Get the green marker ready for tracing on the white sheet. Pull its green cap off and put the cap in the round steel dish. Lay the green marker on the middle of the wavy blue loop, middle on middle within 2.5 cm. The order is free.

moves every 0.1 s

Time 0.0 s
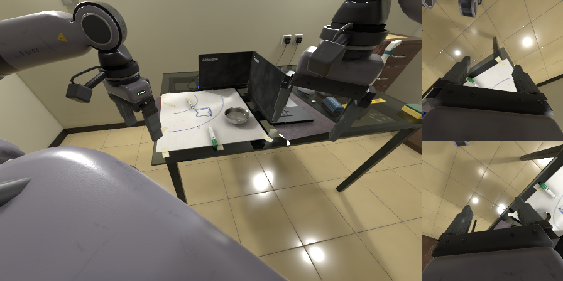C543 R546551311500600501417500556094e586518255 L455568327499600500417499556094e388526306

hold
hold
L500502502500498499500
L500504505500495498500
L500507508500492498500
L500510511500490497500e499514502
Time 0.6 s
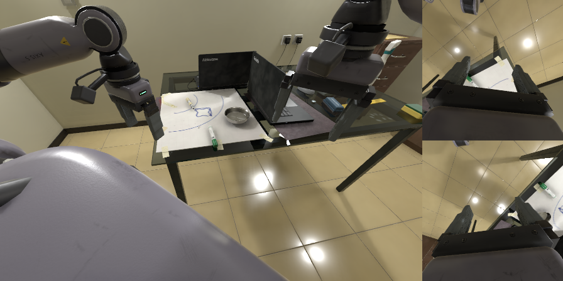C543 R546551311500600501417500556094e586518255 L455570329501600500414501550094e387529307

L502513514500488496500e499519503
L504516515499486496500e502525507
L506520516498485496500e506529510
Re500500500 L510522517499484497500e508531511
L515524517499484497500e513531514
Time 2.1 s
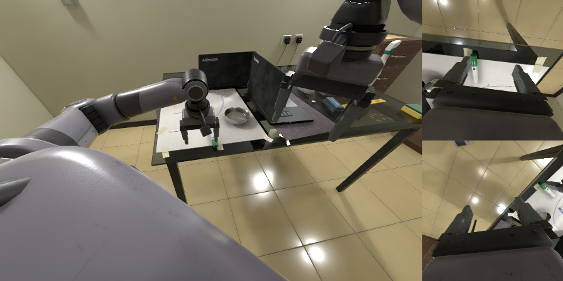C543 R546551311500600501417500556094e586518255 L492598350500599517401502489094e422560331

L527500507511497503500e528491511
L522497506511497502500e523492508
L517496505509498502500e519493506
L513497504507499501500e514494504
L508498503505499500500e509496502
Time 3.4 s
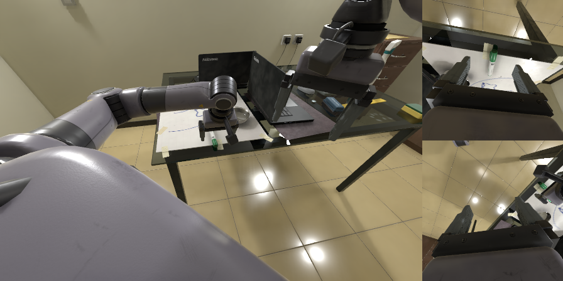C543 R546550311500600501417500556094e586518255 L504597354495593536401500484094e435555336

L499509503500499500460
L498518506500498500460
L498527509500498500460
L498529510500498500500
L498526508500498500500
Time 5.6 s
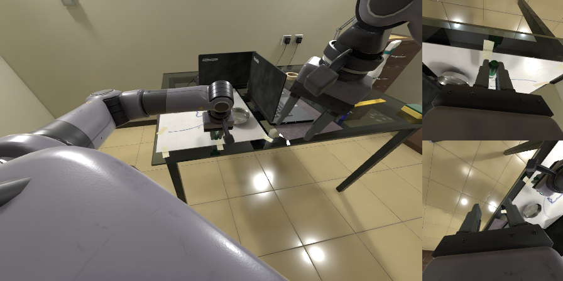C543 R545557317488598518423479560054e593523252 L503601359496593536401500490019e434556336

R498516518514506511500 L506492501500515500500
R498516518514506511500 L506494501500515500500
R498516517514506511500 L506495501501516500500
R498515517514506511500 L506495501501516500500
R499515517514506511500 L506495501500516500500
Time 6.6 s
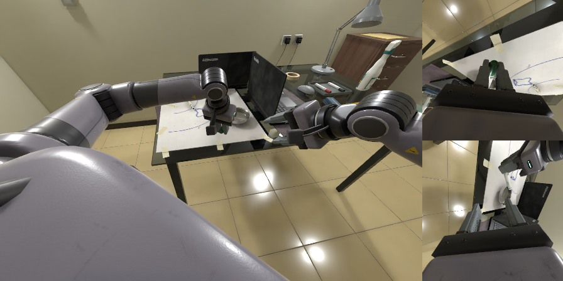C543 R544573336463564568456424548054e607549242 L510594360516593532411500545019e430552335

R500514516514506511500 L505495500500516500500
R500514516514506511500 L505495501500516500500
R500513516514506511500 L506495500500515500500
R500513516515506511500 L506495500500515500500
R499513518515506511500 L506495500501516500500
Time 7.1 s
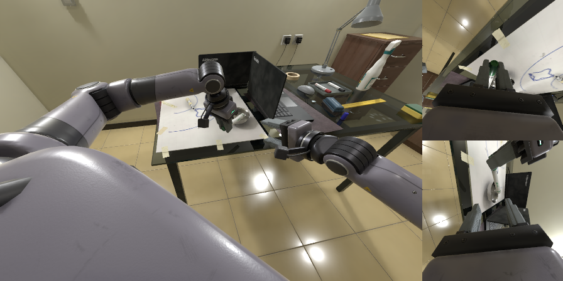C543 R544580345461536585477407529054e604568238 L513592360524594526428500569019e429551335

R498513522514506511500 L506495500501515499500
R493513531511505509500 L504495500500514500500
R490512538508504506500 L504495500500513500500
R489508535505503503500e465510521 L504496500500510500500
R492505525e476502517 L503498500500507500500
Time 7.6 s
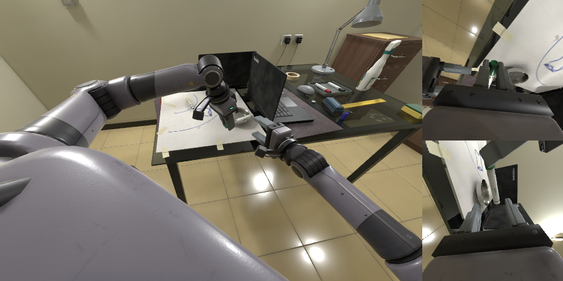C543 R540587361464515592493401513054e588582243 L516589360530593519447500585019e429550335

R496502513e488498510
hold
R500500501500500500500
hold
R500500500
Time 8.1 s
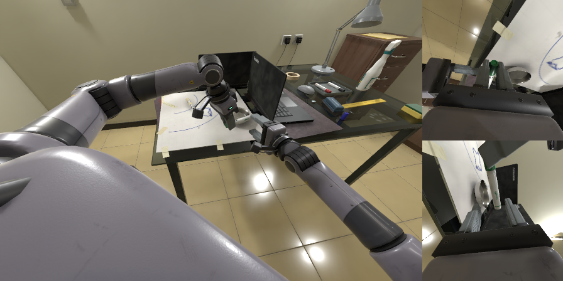C543 R539587364465514592493401512054e585582246 L516589360531593518450500586019e430550336

hold
hold
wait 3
R499498506
R498497512
R496497518
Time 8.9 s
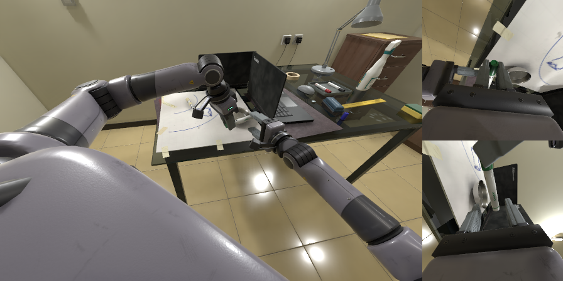C543 R538587367465514592493401512054e584579248 L516589360531593518449500586019e430550336

R495499521
R494500519
R495501514
R498501507
hold
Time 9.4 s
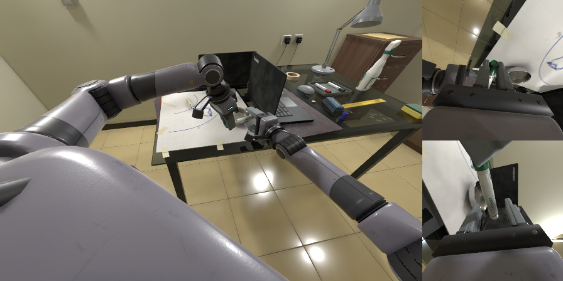C543 R536587375465514592493401512054e578571256 L516589360531593518449500586019e430550336

R500500500
hold
R500500500500500500460
R500500500500500500460
R500500500500500500460
hold
R500500500500500500470
hold
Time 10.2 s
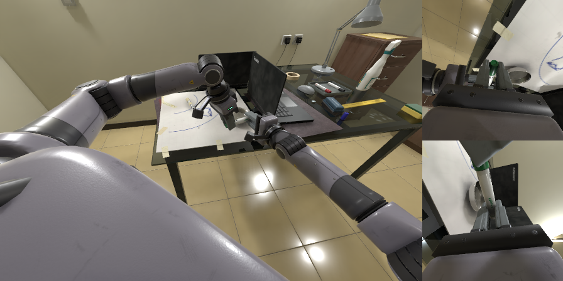C543 R536587375465514592493401512016e578571256 L516589360531593518449500586019e430550336

hold
hold
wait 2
L499500500
L496500498
L492500495
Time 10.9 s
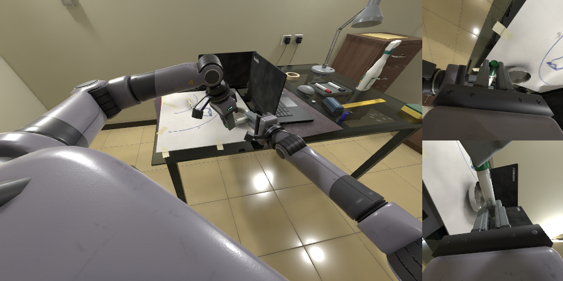C543 R535586375464514592493401512016e578571256 L515589360531593518449500586019e429550335

L487500492
L483501490
L483500491
L484500491
L490500494
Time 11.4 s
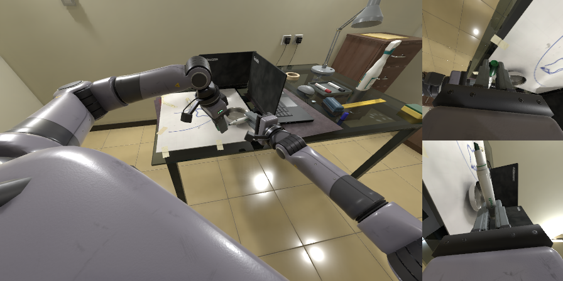C543 R536587375465514592493401512016e578571256 L508589355531593518449500586019e421550333

hold
hold
hold
R500500500 L499501509500499500500
L498501519500497499500
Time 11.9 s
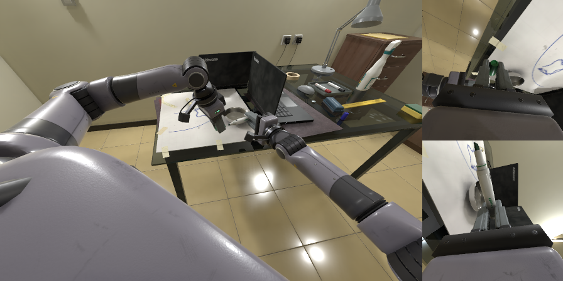C543 R536587375465514592493401512016e578571256 L506589357531593518448500586019e420550333

L497503530501495499500
L498504540501494499500
L502505547501491499500
L506506549502489498500
L514507547503486498500
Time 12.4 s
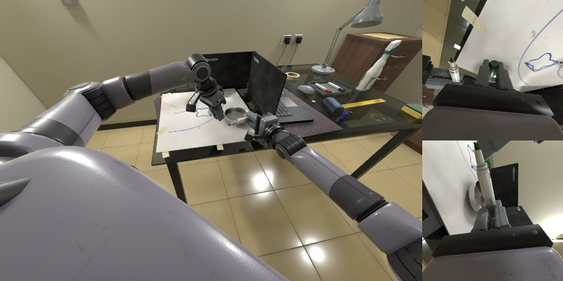C543 R536587375465514592493401512016e578571256 L507592379529592525436500577019e425551334

L521508544503485498500
L528509538503484498500
L532509533503483498500
L533508529503483498500
L531507526503484498500
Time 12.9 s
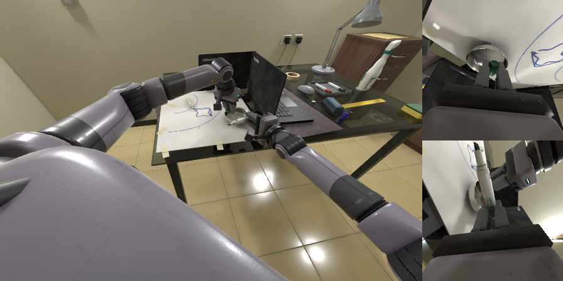C543 R536587375465514593493401512016e578571256 L522597398523590536416500554019e448553337

L524506520503488498500
L517504513502492498500
L509502507501496499500
L504500502
hold
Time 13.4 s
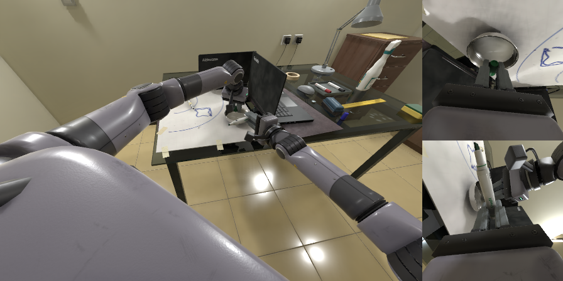C543 R536587375465514592493401512016e578571256 L528599403521589540411500546019e460552336

hold
L500510500
L500519500
L500523500
L501518501
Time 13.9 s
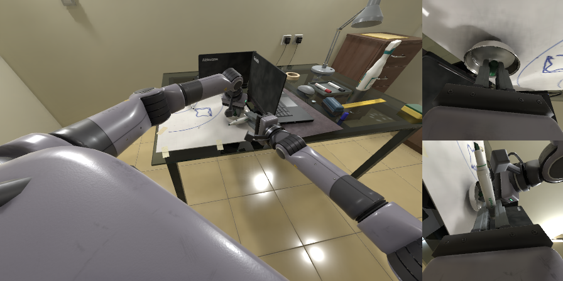C543 R536587375465514592493401512016e578571256 L528606403521589540411500546019e461555336

L500511500
L500504500
hold
hold
L500500500500499500523
hold
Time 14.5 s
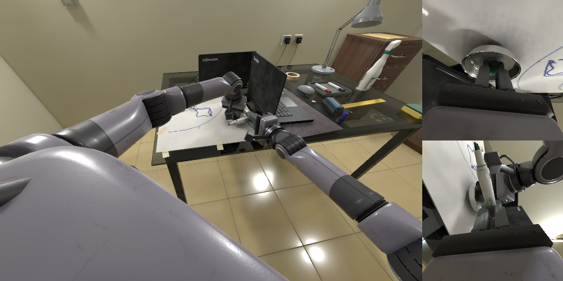C543 R536587375465514592493401512016e578571256 L528608403520589540411500545019e461556335

hold
hold
hold
hold
L500498500
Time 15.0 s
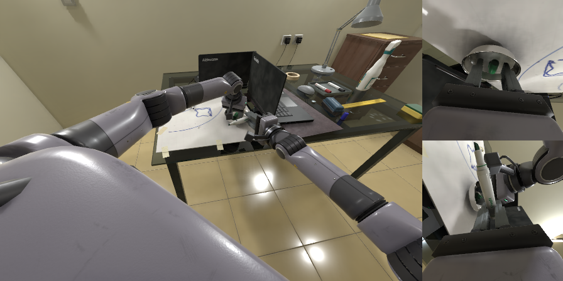C543 R536587375465514592493401512016e578571256 L528608403520589540411500545042e461556335

L500490500
L499480498500501500500
L497468491500506500500
L495461483499510501500
L492461476499514501500
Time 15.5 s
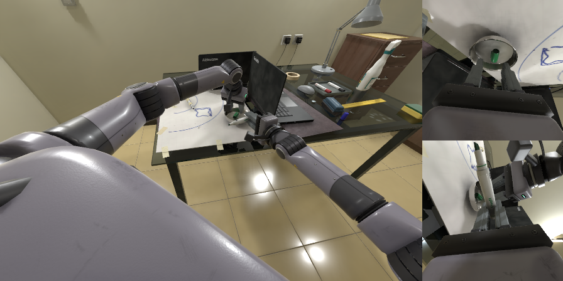C543 R536587375465514592493401512016e578571256 L527596399523589539414500552042e456551337

L491467470499518501500
L491472466499519502500
L493475462498519502500
L497481456498519501500
L500489452498518501500
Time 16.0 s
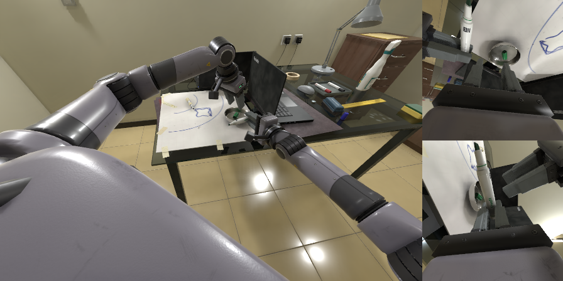C543 R536587375465514592493401512016e578571256 L524581381532591528436499577042e441547338

L504505455499515502500
L505518463499511501500
L503523478499506500500
L501520493499502500500
L501512499
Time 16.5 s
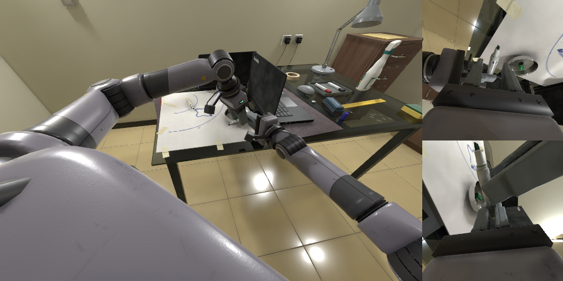C543 R536587375465514592493401512016e578571256 L525587365535591521449500586042e437551337

hold
L500501500
hold
L500500500
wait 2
L500499500
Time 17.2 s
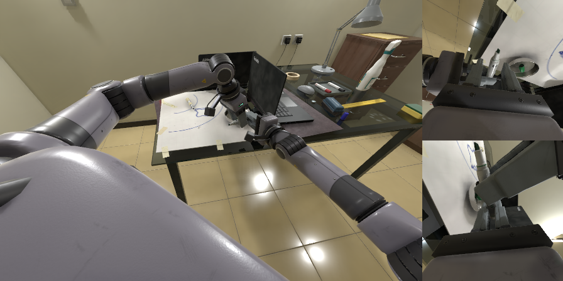C543 R536587375465514592493401512016e578571256 L525589365535591521450500586042e437551337

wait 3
L500500500500500500460
L500500500500500500460
L500500500500500500460
hold
L500500500500500500470
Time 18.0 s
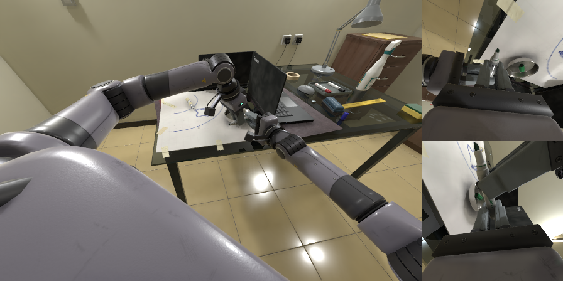C543 R536587375465514592493401512016e578571256 L525588365535591521450500586016e437551337

hold
hold
hold
R500500500500500500528
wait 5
R501500497 L498500505500499500500
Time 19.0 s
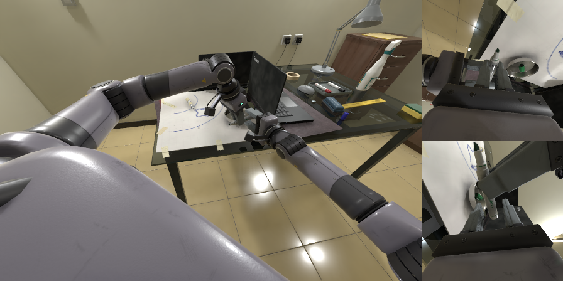C543 R536587375465514592493401512044e578571256 L525588365535591521450500586016e437551337

R503499492 L495500514500497500500
R506498485 L488501526500493500500
R508496478 L481504537500489500500
R510496474 L475507542500485500500
R511495473 L471510542500482500500
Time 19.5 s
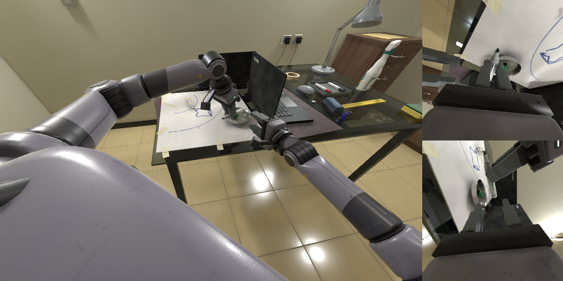C543 R540585366465514593493401513044e585579247 L518590380532591525437500578016e435551337

R509496476 L469511540500481500500
R506497482 L469511539500481500500
R503498489 L470512538500481500500
R502499495 L469512537501481500500
L469513537501481500500
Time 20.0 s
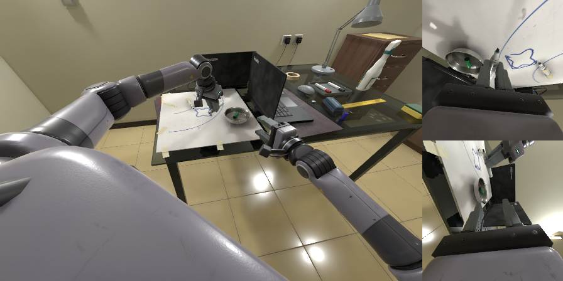C543 R543584357465514592493401512044e590584240 L501596400521591535414500551016e434552336

L469514538500480500500
L473518534500483500500
L478525528501487500500
L485528519501492500500
L493524510
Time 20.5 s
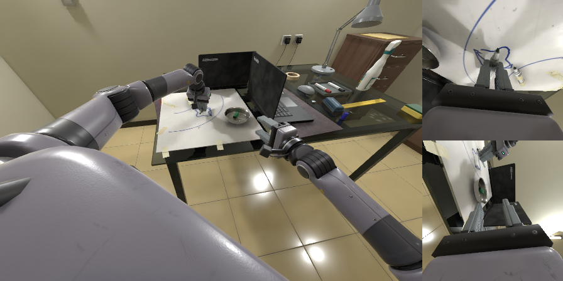C543 R543584357465514592493401512044e590584240 L487608416511591539403500526016e439555336

L499515504
L500506501
hold
hold
L500500500500500500520
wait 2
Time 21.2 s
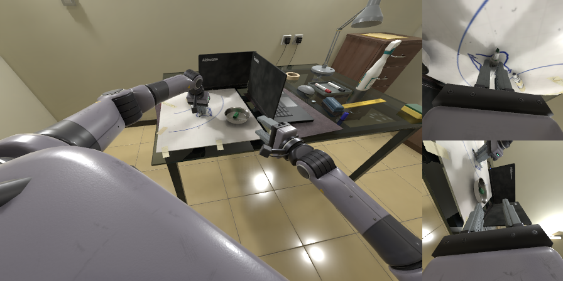C543 R543584357465514592493401512044e590584240 L487612417510591540403500526016e440556336

hold
hold
hold
L500496500
L500489499
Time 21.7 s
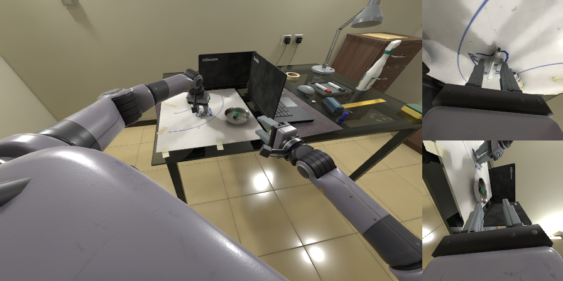C543 R543584357465514592493401512044e590584240 L487611417510591540403500526036e440556336

L499479496
L498470491
L496466485
L494467479
L494473479
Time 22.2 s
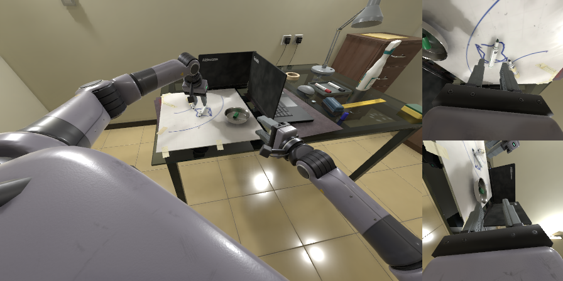C543 R543584357465514592493401512044e590584240 L485595410510591540403500525036e431551336

L495481483499500500500
L497489490
L499495495
hold
hold
hold
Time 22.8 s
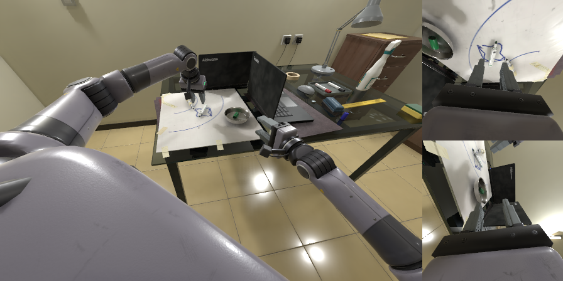C543 R543584357465514592493401512044e590584240 L484590406510591539403500525036e427549335

hold
hold
L501501501
hold
L500501500
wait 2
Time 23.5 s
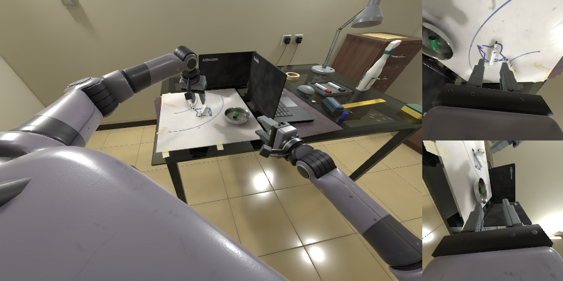C543 R543584357465514592493401512044e590584240 L484591406510591539403500525036e427549335

hold
hold
hold
hold
hold
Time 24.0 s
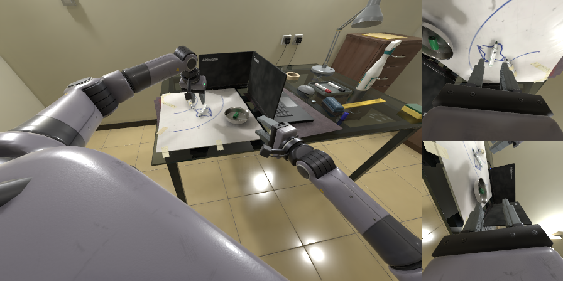C543 R543584357465514592493401512044e590584240 L484591406510591539403500525036e427549335

done
